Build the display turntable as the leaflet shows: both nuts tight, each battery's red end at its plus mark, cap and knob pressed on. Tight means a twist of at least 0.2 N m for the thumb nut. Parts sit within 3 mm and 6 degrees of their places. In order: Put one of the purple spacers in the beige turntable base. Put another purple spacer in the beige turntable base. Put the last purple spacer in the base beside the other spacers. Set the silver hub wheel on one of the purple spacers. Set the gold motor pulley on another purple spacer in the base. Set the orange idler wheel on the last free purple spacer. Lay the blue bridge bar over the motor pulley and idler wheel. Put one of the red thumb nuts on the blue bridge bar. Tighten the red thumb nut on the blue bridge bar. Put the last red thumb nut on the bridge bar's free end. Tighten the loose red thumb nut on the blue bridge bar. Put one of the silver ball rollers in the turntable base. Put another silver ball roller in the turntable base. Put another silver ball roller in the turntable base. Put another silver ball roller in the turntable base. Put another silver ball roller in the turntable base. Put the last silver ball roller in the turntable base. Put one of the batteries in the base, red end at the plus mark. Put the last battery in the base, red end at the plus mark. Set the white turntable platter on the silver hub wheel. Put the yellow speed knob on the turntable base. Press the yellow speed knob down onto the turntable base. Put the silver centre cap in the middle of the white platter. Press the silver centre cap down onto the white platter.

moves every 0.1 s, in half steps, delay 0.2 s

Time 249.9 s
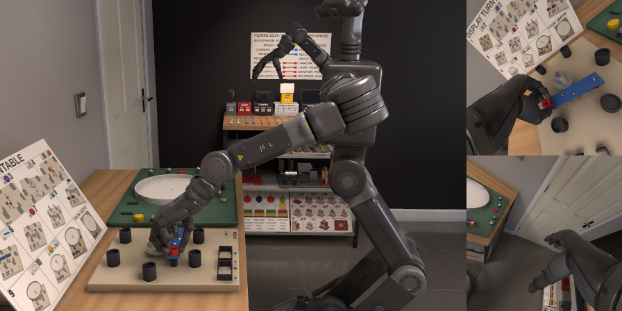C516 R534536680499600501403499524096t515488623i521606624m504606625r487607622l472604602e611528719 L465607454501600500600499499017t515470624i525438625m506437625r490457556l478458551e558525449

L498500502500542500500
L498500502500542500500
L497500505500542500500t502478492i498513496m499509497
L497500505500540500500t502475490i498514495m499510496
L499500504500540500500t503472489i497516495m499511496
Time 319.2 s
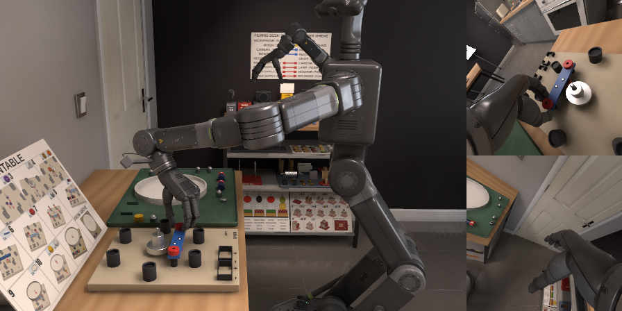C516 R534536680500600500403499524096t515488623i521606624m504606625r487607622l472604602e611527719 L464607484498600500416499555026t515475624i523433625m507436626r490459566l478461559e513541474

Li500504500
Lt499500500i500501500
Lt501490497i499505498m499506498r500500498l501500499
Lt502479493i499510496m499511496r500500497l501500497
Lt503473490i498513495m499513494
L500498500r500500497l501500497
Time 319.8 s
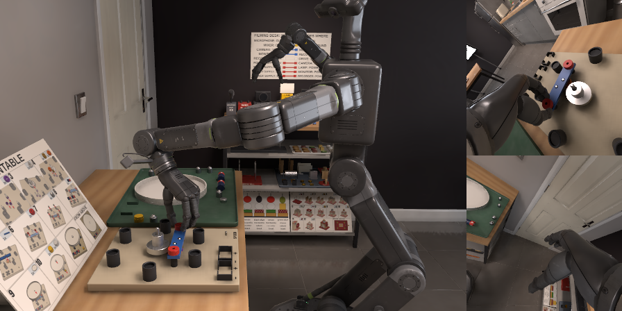C516 R534536680500600500403499524096t515488623i521606624m504606625r487607622l472604602e611527719 L464607484498600500417499555019t515471624i523437625m506437625r490459564l479461558e513541474

Li498513496m499513495r500500497
Ll500500498
Lm500512495r500500497l500500498
L500498500500502500500
L500498500500510500500t503476491r500499497l500499498e500492500
Re502496500 L500498500500518500500t502483495i499510497m500508497r500499497l500499498
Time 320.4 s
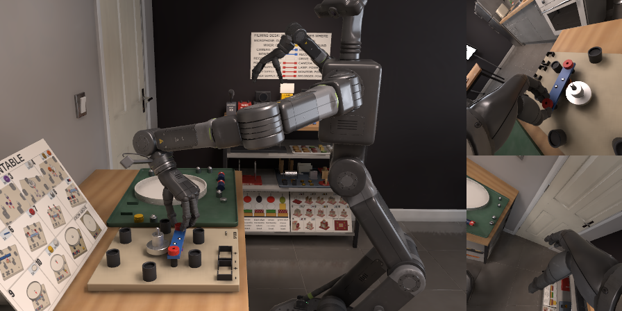C516 R534536680500600500403499524096t515488623i521606624m504606625r487607622l472604602e611527719 L464607484498600500417499555018t515470624i524437625m506438625r490460560l479461554e513541474

L500500498500528500500
L500500498500536500500t501481494i498511496m500509496r500499498l500499499
L500498500500540500500t501478492i498512496m500510495
L500500500500540500500t501477492r500498499l500499499
L498500500500540500500t501476492i498512496m500510496
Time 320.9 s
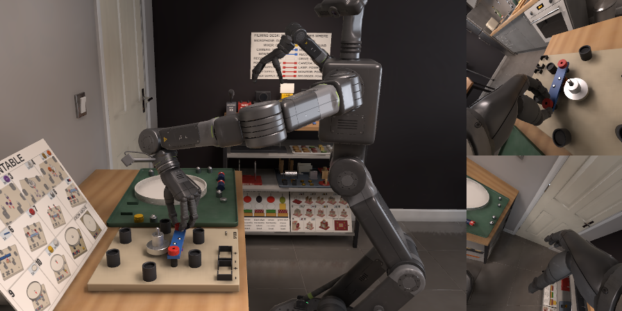C516 R534536680500600500403499524096t515488623i521606624m504606625r487607622l472604602e611527719 L464607484499600500431499573018t516471624i524437625m506438625r490458556l478459551e515539472

L500498500500538500500m500511496e512488486
Re498500500 L500498500500538500500t501475491i497513496
L500500498500540500500m499512495
L500500498500540500500
L500500498500540500500
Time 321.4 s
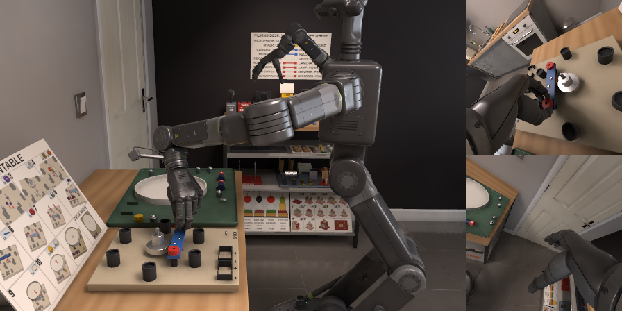C516 R534536680500600500403499524096t515488623i521606624m504606625r487607622l472604602e611527719 L464607484499600501461499592018t516470624i524437625m507438625r490457556l478458550e518537468

L500500500500538500500
L500500500500538500500
L500500500500538500500
L500500500500540500500
L500500500500540500500
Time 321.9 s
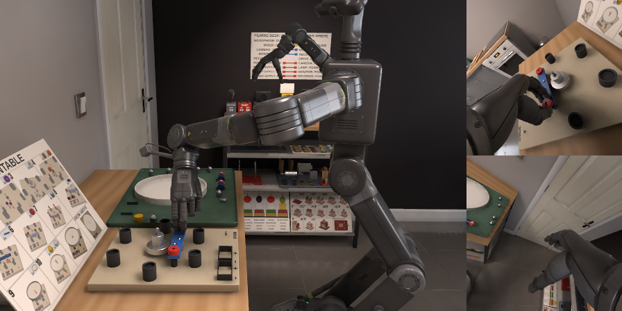C516 R534536680500600500403499524096t515488623i521606624m504606625r487607622l472604602e611527719 L464607484499600501495499600017t516470624i523437625m505438625r490457556l478458550e524536464

L498500500500538500500
L498500500500540500500
L500500500500540500500
L500500500500538500500
L500500500500538500500
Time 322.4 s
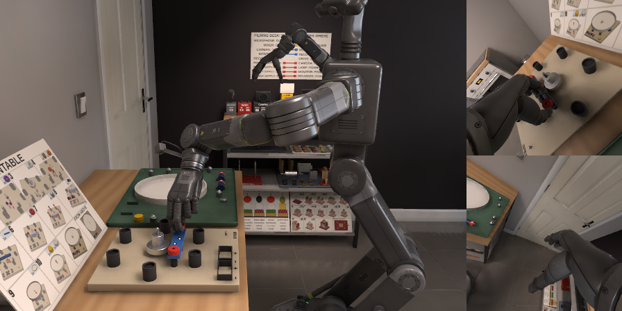C516 R534536680499600500403499524096t515488623i521606624m504606625r487607622l472604602e611527719 L465607484500600501531499595017t516470624i523437625m505438625r490457556l478458550e530534459

L500500500502538500500t500475491i498514495
L500500500502540500500
L500500500500540500500
L500500500500540500500
L500500500500538500500
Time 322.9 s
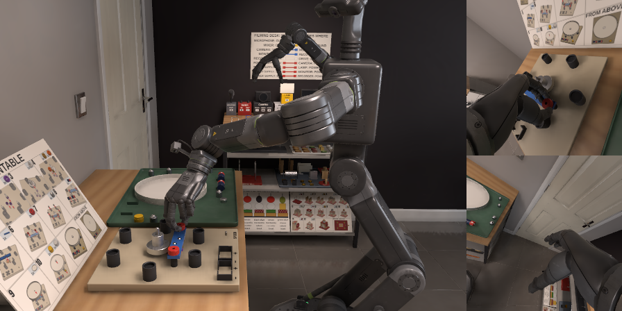C516 R534536680499600500403499524096t515488623i521606624m504606625r487607622l472604602e611527719 L465607484501600502562498579017t516470624i523437625m505439625r490457556l478458550e539533455

L500500500500540500500
L498500500500540500500t499475491
L498500500500540500500
L498500500500538500500
L498500500500538500500
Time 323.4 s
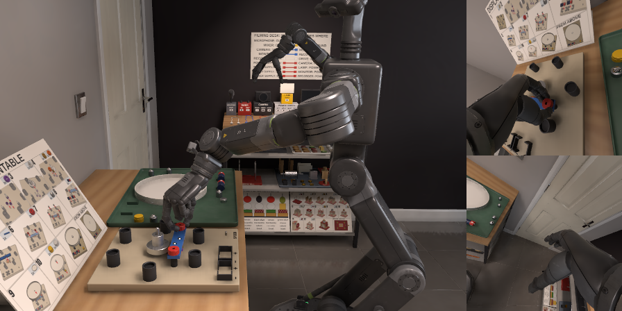C516 R534536680499600500403499524096t515488623i521606624m504606625r487607622l472604602e611527719 L465607483501600501586499552017t515470624i523437625m505438625r490457556l478458550e546532451

L498500500502538500500
L498500500502538500500
L498500500500540502500
L498500500500540502500
L498500500500538500500
